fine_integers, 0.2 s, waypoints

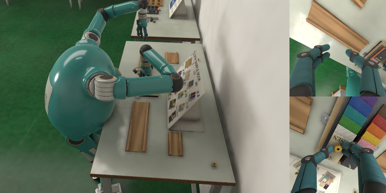R 351 24 909, 0 1 -100, -16 99 0, 21, tips 0 -20 145, 12 18 147, -12 18 146. L 450 381 1042, 0 0 -100, 13 -99 0, 40, tips 0 29 145, 12 -28 146, -12 -28 146. Base. Camera -58 -1113 1813, 26 72 -64, 94 -33 1
35081,2391,90853,-2496,31277,80,2058,0,-1957,14496,1151,1829,14655,-1151,1795,14643,44958,38052,104240,31328,2006,-77,3990,0,2919,14550,1152,-2777,14641,-1151,-2784,14647,0,0,0

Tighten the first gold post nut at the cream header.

35115,2272,90801,-9345,29964,103,2053,0,-1919,14497,1152,1801,14663,-1151,1797,14600,44960,38034,104244,31328,2006,-78,3960,0,2870,14598,1151,-2741,14634,-1151,-2795,14641,-5,7,-1
